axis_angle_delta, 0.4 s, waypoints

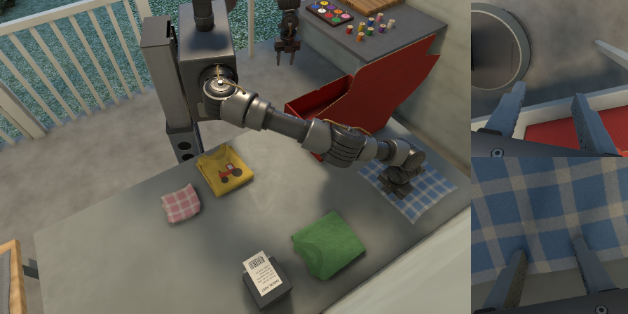R 677 -458 796, 21 9 -97, 43 -90 1, 50. L 390 181 971, -1 -1 -100, 100 -9 -1, 50. Base. Camera 69 -891 1777, 3 58 -82, 99 -12 -5

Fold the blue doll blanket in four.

right position: 0.0 0.1 -0.3; rotation: -0.12 0.99 -0.09 0.3; gripper: 4.4
base: 0.0 0.0 0.0
